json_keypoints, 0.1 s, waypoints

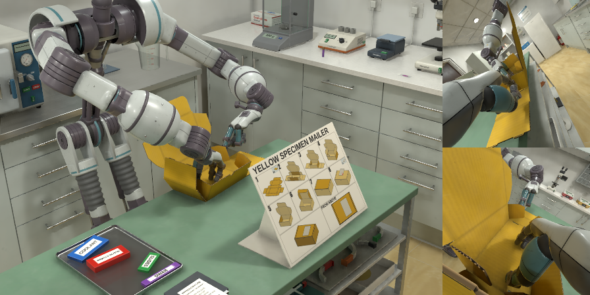R 620 -36 904, -16 -1 -99, -16 99 2, 73, tips 22 12 153, 30 105 155, 7 105 153. L 542 215 905, 20 -35 -92, -21 90 -39, 0, tips 45 -96 117, 40 -135 150, 7 -50 80. Base. Camera 1962 -1328 1905, -63 65 -42, 72 69 -2
{"right": {"points": [639.4, -35.7, 1022.3, 627.5, -82.1, 902.9, 612.2, 9.4, 904.9], "thumb": [21.7, 11.8, 153.1], "index": [29.9, 105.2, 154.7], "middle": [6.6, 104.8, 153.4]}, "left": {"points": [518.3, 256.6, 1015.4, 540.1, 223.7, 901.6, 544.3, 205.7, 909.4], "thumb": [44.6, -96.1, 117.4], "index": [40.0, -134.7, 150.2], "middle": [7.2, -49.9, 80.3]}, "base": [0.0, 0.0, 0.000]}

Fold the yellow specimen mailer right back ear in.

{"right": {"points": [640.2, -36.9, 1014.9, 627.2, -84.1, 895.9, 612.3, 7.5, 897.4], "thumb": [21.6, 11.1, 153.2], "index": [29.8, 103.7, 154.7], "middle": [5.8, 104.8, 154.5]}, "left": {"points": [527.4, 234.7, 1021.6, 549.1, 202.0, 907.8, 553.3, 184.0, 915.5], "thumb": [45.4, -95.2, 117.4], "index": [39.9, -137.2, 149.1], "middle": [7.2, -49.3, 80.8]}, "base": [0.2, 0.1, 0.000]}
